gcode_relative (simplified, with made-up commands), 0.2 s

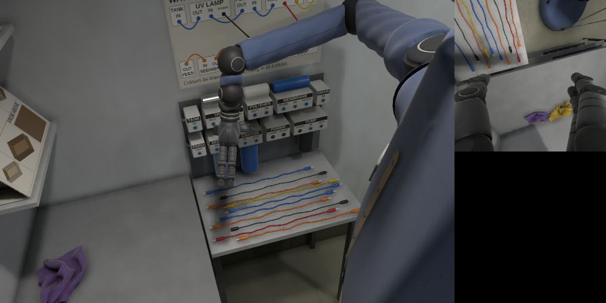R 620 -367 1077, 4 26 -97, -40 89 22, 152, tips 0 -92 177, 15 90 178, -15 90 178. Base. Camera 155 474 1883, 38 -70 -61, -91 -41 -9

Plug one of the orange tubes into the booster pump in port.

G91 G1 X0.8 Y3.7 Z-5.2 A-2.5 B0.4 C2.7 S152.3
